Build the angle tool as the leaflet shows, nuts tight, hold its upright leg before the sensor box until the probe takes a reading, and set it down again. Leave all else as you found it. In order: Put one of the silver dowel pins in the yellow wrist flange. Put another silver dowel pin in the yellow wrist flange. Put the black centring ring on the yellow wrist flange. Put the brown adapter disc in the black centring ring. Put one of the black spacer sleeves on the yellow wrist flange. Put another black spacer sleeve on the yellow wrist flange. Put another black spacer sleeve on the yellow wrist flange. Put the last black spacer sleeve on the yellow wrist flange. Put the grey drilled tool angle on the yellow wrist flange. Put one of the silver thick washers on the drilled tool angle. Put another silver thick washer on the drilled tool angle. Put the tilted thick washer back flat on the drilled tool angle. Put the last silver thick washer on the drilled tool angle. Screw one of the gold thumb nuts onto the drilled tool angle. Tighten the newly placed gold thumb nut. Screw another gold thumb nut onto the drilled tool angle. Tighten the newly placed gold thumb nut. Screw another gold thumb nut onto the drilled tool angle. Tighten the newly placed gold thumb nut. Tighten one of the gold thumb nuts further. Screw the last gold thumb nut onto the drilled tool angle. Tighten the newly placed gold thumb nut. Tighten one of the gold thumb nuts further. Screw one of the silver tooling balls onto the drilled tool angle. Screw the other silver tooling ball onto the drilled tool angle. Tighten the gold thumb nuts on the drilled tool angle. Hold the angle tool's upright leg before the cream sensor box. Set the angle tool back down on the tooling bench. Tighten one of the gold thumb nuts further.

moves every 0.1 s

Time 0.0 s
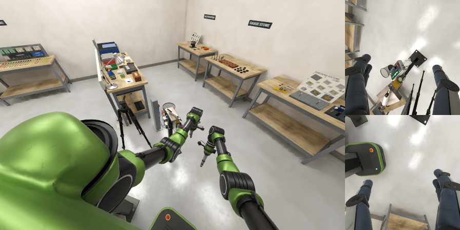C545 R560709348500600500554500584126t500425646i512574647m488574647e560629280 L546699405526588540453548426126t500575645i512426647m488426647e493636322 E533545

R500499498 L500499498
E493499
E476498
E450495
E420493
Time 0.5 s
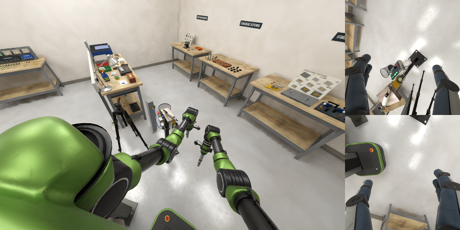C544 R551709352500600500548500588126t500425646i512574647m488574647e556628284 L533699408523588542458548423126t500575645i512426647m488426647e486636321 E529545

E391490
E366487
E346485
E331484
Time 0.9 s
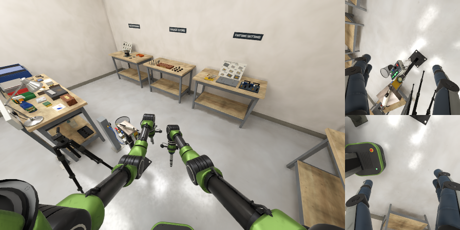C542 R487710362500600500500500600126t500425646i512574647m488574647e523629304 L444700402500588548500548412126t500575645i512426647m488426647e444637304 E500542

E323483
E322483
E329483
E342485
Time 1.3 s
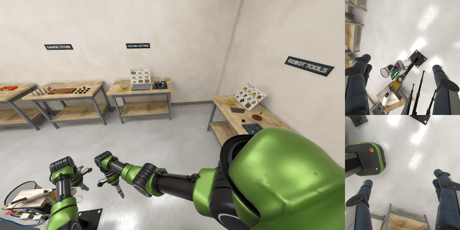C537 R401712319500600500433500574126t500425646i512574647m488574647e467631301 L343702320468588535559548435126t500575645i512426647m488426647e408639247 E458538

E361487
E386489
E415492
E447495
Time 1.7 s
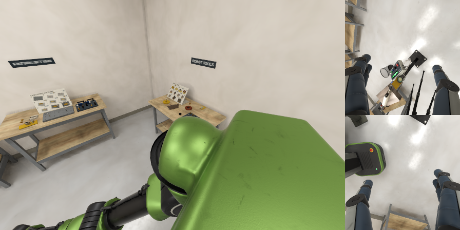C534 R369713257500600500405500531126t500425646i512574647m488574647e435632274 L318703229455588515584548473126t500575645i512426647m488426647e411640199 E428535

hold
hold
hold
hold
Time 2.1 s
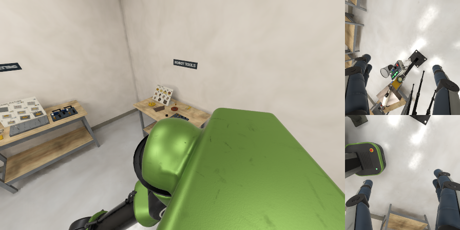C534 R367713245500600500402500522126t500425646i512574647m488574647e431632268 L318703212454588510586548481126t500575645i512426647m488426647e414640191 E423534

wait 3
B503500496
B509500487
B516500476
B524499465
